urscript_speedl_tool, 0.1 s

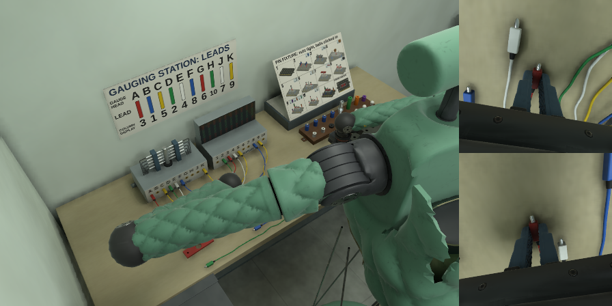R 421 1316 1222, 0 100 0, 55 0 -83, 11. L -58 1316 913, 0 100 0, -55 0 83, 11. Base. Camera 1332, -4 72 70, 100 5 0

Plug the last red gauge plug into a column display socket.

speedl(in_tool([0.001, 0.000, -0.118, 0.00, 0.00, 0.00]), a=5) # right
rq_move(255) # right
speedl(in_tool([-0.001, 0.002, -0.113, 0.00, 0.00, 0.00]), a=5) # left
rq_move(255) # left
set_base([0.000, 0.000, 0.00])
